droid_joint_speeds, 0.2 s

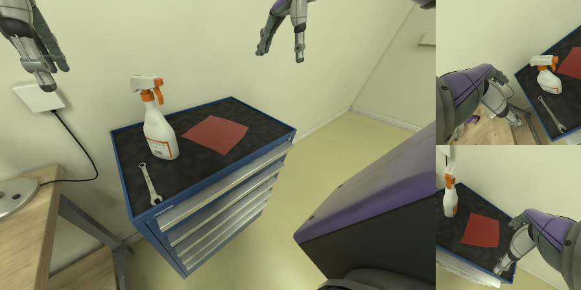R joints 33 107 28 100 104 -85 18, 412 -410 312, 0 0 -100, 100 0 0, 96, tips 15 -12 123, 21 106 124, 4 106 125, -13 107 122. L joints 150 24 -83 96 -92 97 -111, 485 19 316, 2 3 -100, -100 3 -1, 91, tips 15 6 124, 21 -99 125, 4 -100 125, -12 -101 122. Torso joints 438. Camera 153 -48 371, 63 -44 -65, -57 -82 0

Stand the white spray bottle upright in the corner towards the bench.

[0.00, 0.01, 0.00, 0.00, 0.00, 0.00, 0.01, 0.00, 0.000, 0.000, 0.000, 0.000, 0.000, 0.000, 0.000, 0.000, 0.000, 0.000, 0.000, 0.000, 0.05, -0.23, -0.09, -0.03, -0.22, -0.04, -0.30, 0.25, 0.001, -0.033, 0.001, -0.001, 0.037, 0.001, 0.000, 0.029, 0.000, 0.000, 0.030, 0.000, 0.000]
